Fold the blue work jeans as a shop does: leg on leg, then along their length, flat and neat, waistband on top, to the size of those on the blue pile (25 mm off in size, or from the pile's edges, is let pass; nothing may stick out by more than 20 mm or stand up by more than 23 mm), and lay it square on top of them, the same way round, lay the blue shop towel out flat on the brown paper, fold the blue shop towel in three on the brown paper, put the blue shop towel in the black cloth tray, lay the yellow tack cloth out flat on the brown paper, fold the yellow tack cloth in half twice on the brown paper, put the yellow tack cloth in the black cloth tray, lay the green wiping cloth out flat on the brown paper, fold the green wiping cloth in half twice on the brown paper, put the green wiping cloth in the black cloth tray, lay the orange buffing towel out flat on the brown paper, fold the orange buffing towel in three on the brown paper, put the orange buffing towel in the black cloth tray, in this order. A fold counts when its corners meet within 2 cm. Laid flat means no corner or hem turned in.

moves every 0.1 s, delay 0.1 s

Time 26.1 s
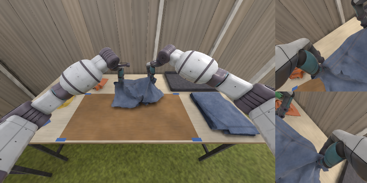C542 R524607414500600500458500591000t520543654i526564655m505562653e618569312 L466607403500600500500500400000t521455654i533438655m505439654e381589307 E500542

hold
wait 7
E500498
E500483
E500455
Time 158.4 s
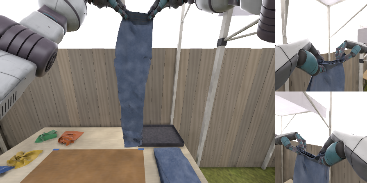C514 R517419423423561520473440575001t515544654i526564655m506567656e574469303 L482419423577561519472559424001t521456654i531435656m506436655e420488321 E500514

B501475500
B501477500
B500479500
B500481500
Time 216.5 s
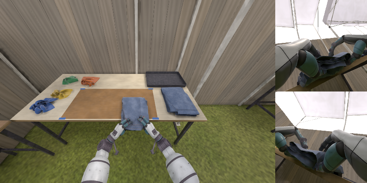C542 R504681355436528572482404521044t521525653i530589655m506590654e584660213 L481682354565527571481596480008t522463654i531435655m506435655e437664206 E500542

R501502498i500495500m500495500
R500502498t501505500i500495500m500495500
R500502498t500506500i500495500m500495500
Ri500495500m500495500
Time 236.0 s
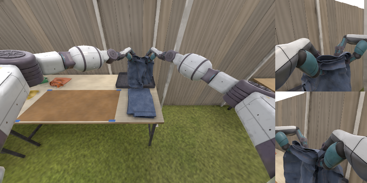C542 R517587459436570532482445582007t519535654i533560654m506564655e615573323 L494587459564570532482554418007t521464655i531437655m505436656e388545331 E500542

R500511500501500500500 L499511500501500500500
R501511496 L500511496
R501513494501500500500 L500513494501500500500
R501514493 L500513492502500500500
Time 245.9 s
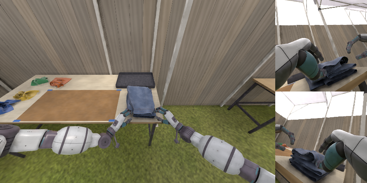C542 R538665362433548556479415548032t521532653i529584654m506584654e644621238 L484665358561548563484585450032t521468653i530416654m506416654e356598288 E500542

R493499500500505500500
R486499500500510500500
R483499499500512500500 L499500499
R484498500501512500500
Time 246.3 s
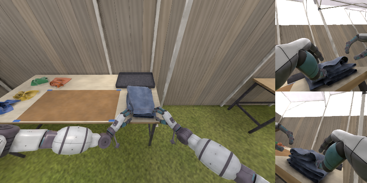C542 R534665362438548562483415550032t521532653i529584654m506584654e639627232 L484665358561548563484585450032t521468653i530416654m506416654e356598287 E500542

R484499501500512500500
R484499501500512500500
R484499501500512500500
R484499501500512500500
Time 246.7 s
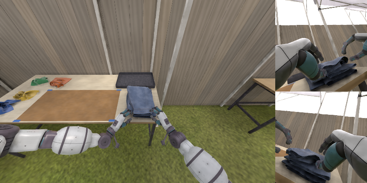C542 R527664363449548571492415552032t521532653i529584654m506584654e617645217 L484665358561548563484585450032t521468653i530416654m506416654e356598287 E500542

R484499501501512500500
R485499500501511500500
R491499500500507500500
R497500500
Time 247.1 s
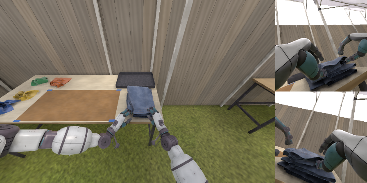C542 R522663364461548579501415552032t521532653i529584654m506584654e588658204 L484665358561548563484585450032t521468653i530416654m506416654e356598287 E500542

R501500501500501500500
hold
hold
R499500505
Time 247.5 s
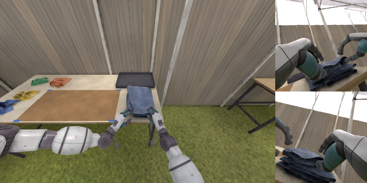C542 R521663364462548579502415553032t521532653i529584654m506584654e582659202 L484665358561548563484585450032t521468653i530416654m506416654e356598287 E500542

R499500510
R500501513
R501501512
R501501512
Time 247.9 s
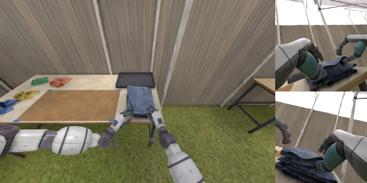C542 R522664369462548579501415553032t521532653i529584654m506584654e582660206 L484665358561548563484585450032t521468653i530416654m506416654e356598287 E500542

R500500512
R500500512
R501499512
R501500512
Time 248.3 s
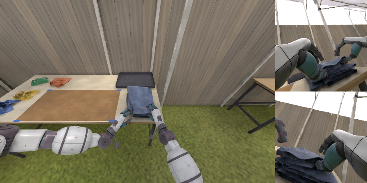C542 R522664374462548579501415552032t521532653i529584654m506584654e582661211 L484665358561548563484585450032t521468653i530416654m506416654e356598287 E500542

R502500510
R506499507
R511500503
R513501501
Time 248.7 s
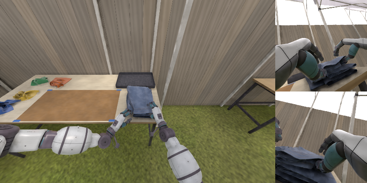C542 R524664378462548579501415553032t521531653i529584654m506584654e583661215 L484665358561548563484585450032t521468653i530416654m506416654e356598287 E500542

R513501500
R512501499t500501501
R512501498
R512501498
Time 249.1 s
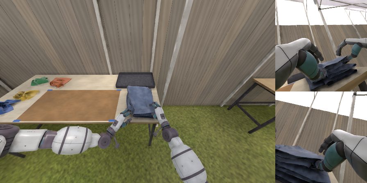C542 R529664378462548579502415553032t522532653i529584654m506584654e588659215 L484665358561548563484585450032t521468653i530416654m506416654e356598287 E500542

R511501499
R507501499t499500500
hold
R500500500
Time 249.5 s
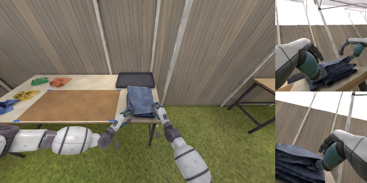C542 R533664377462548579501415553032t522532654i529584654m506584654e593658215 L484665358561548563484585450032t521468653i530416654m506416654e356598287 E500542

hold
Rt499500499
R503502500
R506503500
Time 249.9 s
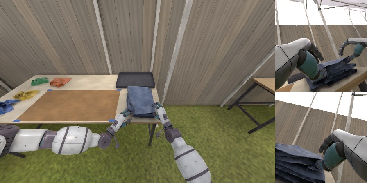C542 R533664377462548579502415553032t521532653i529584654m506584654e593658215 L484665358561548563484585450032t521468653i530416654m506416654e356598287 E500542

R508503500
R507502500
R503502500
R498503499t499499500
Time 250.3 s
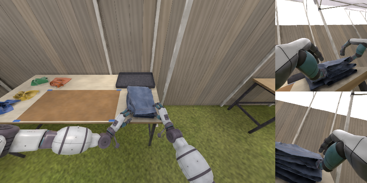C542 R536666377462548579502415553031t521532653i529584654m506584654e596657215 L484665358561548563484585450032t521468653i530416654m506416654e356598287 E500542

R496503498
R496502497
R498502495
R501502492t501497501
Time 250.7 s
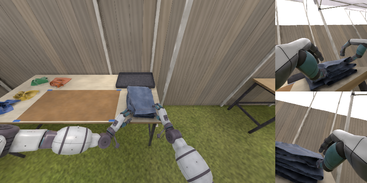C542 R535666376462548579502415553030t520534652i529584654m506584654e595657214 L484665358561548563484585450032t521468653i530416654m506416654e356598287 E500542

R502501490t501496501
R502501489t501495501
R502502489t500494501
R503502489
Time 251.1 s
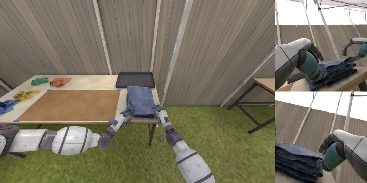C542 R535667372462548579502415553029t522535653i529584654m506584654e596656211 L484665358561548563484585450032t521468653i530416654m506416654e356598287 E500542

R503501488t499493501
R504501485
R505500484t499494501
R504499485t499499500e509494488
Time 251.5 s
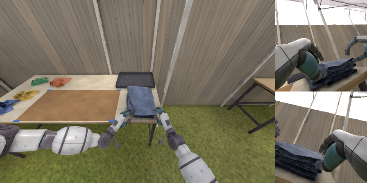C542 R537667366462548579502415553035t522529653i529584654m506584654e597655205 L484665358561548563484585450032t521468653i530416654m506416654e356598287 E500542

R502499492t500503500
R501501498
hold
hold
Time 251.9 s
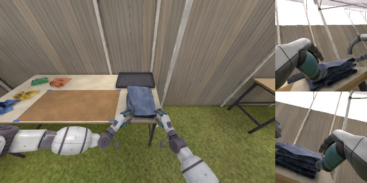C542 R537667363462548579501415553033t521531654i529584654m506584654e600653202 L484664358561548563484585450032t521468653i530416654m506416654e356598287 E500542

hold
Le499506492
Le496515480
Le496519475
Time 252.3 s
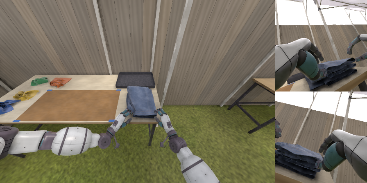C542 R537667363462548579502415553033t522531654i529584654m506584654e600653202 L484665358561548563484585450032t521468653i530416654m506416654e356599286 E500542

Le497519474
Le498519474
L500500500e499519474
Le501520474
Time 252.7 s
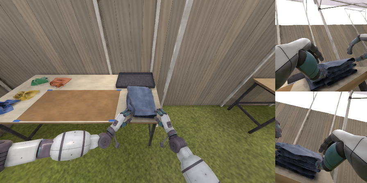C542 R537667363462548579501415553033t522531654i529584654m506584654e600653202 L484665358561549562484585450032t521468653i530416654m506416654e354607275 E500542

Le502519475
Le503519475
Le504519474
Le506519474
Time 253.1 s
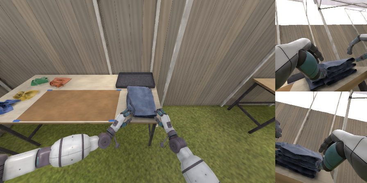C542 R537667363462548579501415553033t522531654i529584654m506584654e600653202 L484664358561549562484585450032t521468653i530416654m506416654e355615264 E500542

Le507520474
Le509520474
Le510520474
Le511519474
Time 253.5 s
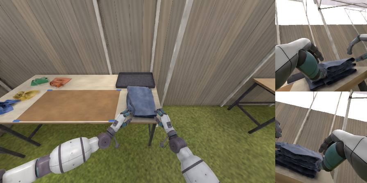C542 R537667363462548579501415553033t522531654i529584654m506584654e600653202 L484664358561549562484585450032t521468653i530416654m506416654e357624252 E500542

Le513520474
Le514519475
Le515518476
Le515517477
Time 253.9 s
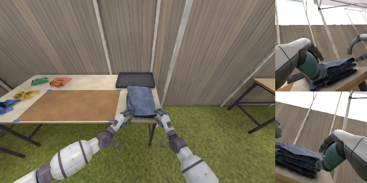C542 R537667363462548579501415553033t522531654i529584654m506584654e600653202 L484665358561549562484585450032t521468653i530416654m506416654e363632241 E500542

Le515516479
Le515515480
Le515514482
Le515512484
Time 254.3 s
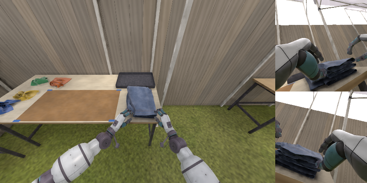C542 R537667363462548579501415553033t522531654i529584654m506584654e600653202 L484664358561549562484585450032t521468653i530416654m506416654e369639232 E500542

Le514511486
Le513509488
Le512508488
Le511508490
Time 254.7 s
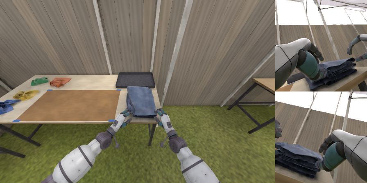C542 R537667363462548579501415553033t522531654i529584654m506584654e600653202 L484665358561548563484585450032t521468653i530416654m506416654e375643226 E500542

Le511507491
Le510507491
Le510506492
Le509506492
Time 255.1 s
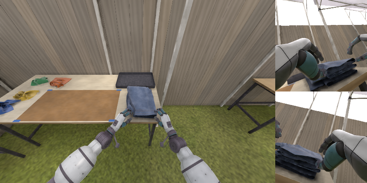C542 R537667363462548579501415553033t522531654i529584654m506584654e600653202 L484664358561548563484585450032t521468653i530416654m506416654e380646222 E500542

Le509505493
Le509505493
hold
hold
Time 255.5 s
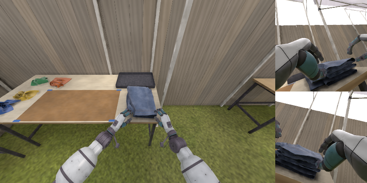C542 R537667363462548579501415553033t522531654i529584654m506584654e600653202 L484664358561548563484585450032t521468653i530416654m506416654e384649219 E500542

hold
hold
R503482499495502498500 L491483500496496503500
R507464498491504496500 L483465500492491506500
R509455495490504495500 L479458499491490507500
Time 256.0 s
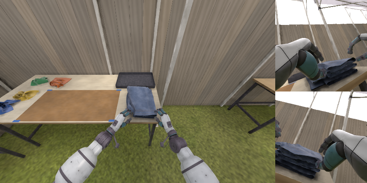C542 R538664362464551578501417555033t522531654i529584654m506584654e595654199 L483662358559551563484583447032t521468653i530416654m506416654e384649216 E500542

R509459495489504496500 L479462498490490507500
R510461500488504496500e450513509 L481463503490490507500
R509465506488504495500e476510524 L483466508490491507500e508505510
R509473514487503495500e496508538 L486474515488492507500
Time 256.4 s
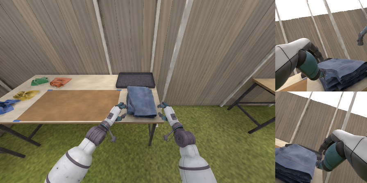C542 R543646362471565570500427568033t522531654i529584654m506584654e571661198 L474645359544565562485573433032t522468653i530416654m506416654e388650213 E500542

R508481521486503496500e508507550 L487481521487493507500
R506482524486502495500e519503558 L489483525487494506500
R506484524485502495500e528498562 L489485526486495506500
R506482525486502495500e531493565 L489483526486495506500
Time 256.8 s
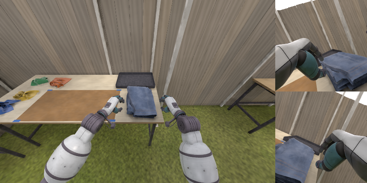C542 R546638368479580556498442582033t522531654i529584654m506584654e573663217 L467637366531580552486558419032t522468653i530416654m506416654e388652228 E500542

R506483524486502495500 L489484525486494506500
R506483524485502495500 L489483525486494507500
R506483524485502495500 L489483526486495507500
R506484524486501495500 L489484526486495506500
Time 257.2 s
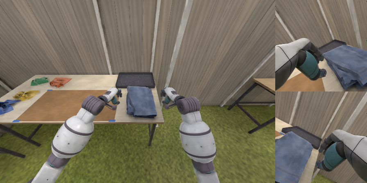C542 R549631378487591538498461592033t522531654i529584654m506584654e582660246 L462630377519591536489538408032t522468653i530416654m506416654e389648253 E500542

R506484524486501496500 L488485526486495506500
R506483525486502496500 L489484525486494506500
R506483525486502495500 L489484525486494506500
R506484524486502495500 L489485526487495507500
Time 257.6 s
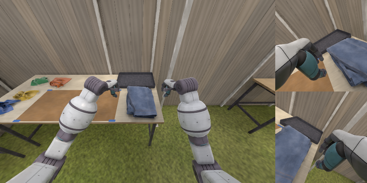C542 R552624388494598518498482598033t522531654i529584654m506584654e584651272 L456624387509598517494517402032t522468653i530416654m506416654e392640277 E500542

R505485522487501495500 L490486525488495506500
R503490514492501497500 L493491515492497504500
hold
R500499498500500500500 L500499498
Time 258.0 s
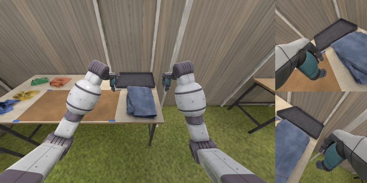C542 R555619396500600500500500600033t522531654i529584654m506584654e584640291 L452619396500600500500500400032t522468653i530416654m506416654e396631294 E500542

hold
hold
hold
R500502502 L500502502
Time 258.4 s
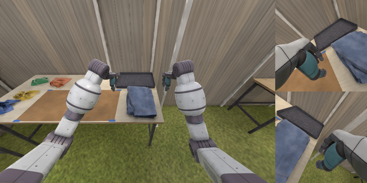C542 R555618396500600500500500600033t522531654i529584654m506584654e584640292 L452618396500600500500500400032t522468653i530416654m506416654e396630296 E500542

R500501502 L500502502
R500501501
hold
L501500501
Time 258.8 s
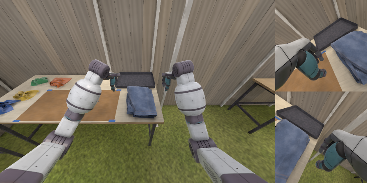C542 R555619397500600500500500600033t522531654i529584654m506584654e584640291 L452619396500600500500500400032t522468653i530416654m506416654e396631295 E500542

hold
L500500500
Lt511494501i500489501m500496502
Lt544475493i502466500m499475506
